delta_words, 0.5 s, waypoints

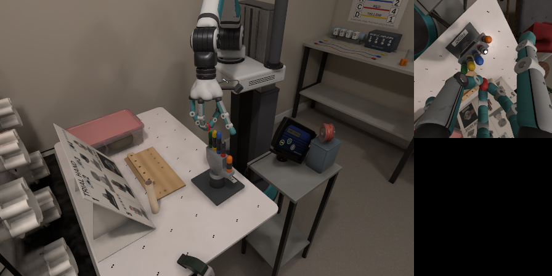R -16 456 681, -2 97 -23, -84 -14 -53, 11, tips 0 -14 146, 95 -30 143, 8 11 147, -7 10 146, -100 -33 140. Base. Camera 743, -2 60 80, 100 3 0

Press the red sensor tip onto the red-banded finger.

R right 51 down 23 near 21 tipaway 11 ccw 12 tipright 1 close 11t500516490i505498496m491487491r509488491l499500500 B500500500
